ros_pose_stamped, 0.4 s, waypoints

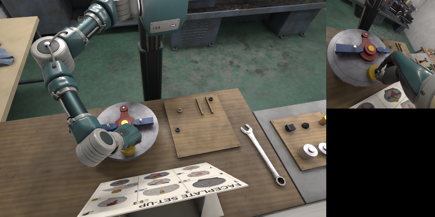R 533 -256 111, 0 0 -100, -69 72 0, 5, tips 14 32 124, 15 61 125, 7 44 73, -10 41 65, -21 39 58. Base. Camera 840 -230 734, -55 19 -82, 30 95 2
pose: {position: {x: 0.5331, y: -0.2563, z: 0.1109}, orientation: {x: 0.373, y: -0.928, z: 0.001, w: 0.001}}
gripper: {position: 0.0051}
thumb: {thumb_x: 0.0143, thumb_y: 0.0324, thumb_z: 0.1243}
index: {index_x: 0.0154, index_y: 0.0614, index_z: 0.1252}
middle: {middle_x: 0.0066, middle_y: 0.0435, middle_z: 0.0731}
ring: {ring_x: -0.0097, ring_y: 0.0406, ring_z: 0.0650}
little: {little_x: -0.0212, little_y: 0.0394, little_z: 0.0585}
base: {forward: 0.0000, left: 0.0000, turn_left: 0.000}

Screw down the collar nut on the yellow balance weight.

pose: {position: {x: 0.5321, y: -0.2578, z: 0.1108}, orientation: {x: -0.067, y: -0.998, z: 0.001, w: 0.000}}
gripper: {position: 0.0000}
thumb: {thumb_x: 0.0166, thumb_y: 0.0430, thumb_z: 0.1212}
index: {index_x: 0.0169, index_y: 0.0525, index_z: 0.1222}
middle: {middle_x: 0.0066, middle_y: 0.0436, middle_z: 0.0690}
ring: {ring_x: -0.0097, ring_y: 0.0406, ring_z: 0.0609}
little: {little_x: -0.0203, little_y: 0.0394, little_z: 0.0549}
